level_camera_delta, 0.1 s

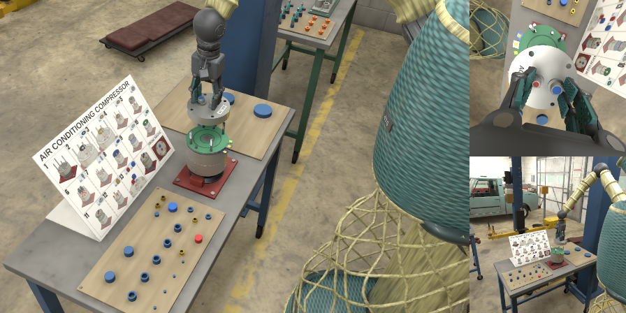R -35 734 1008, -2 100 0, -92 -1 38, 52. Camera 991, 5 69 72, 100 -7 0

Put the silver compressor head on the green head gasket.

R509500481499500500490
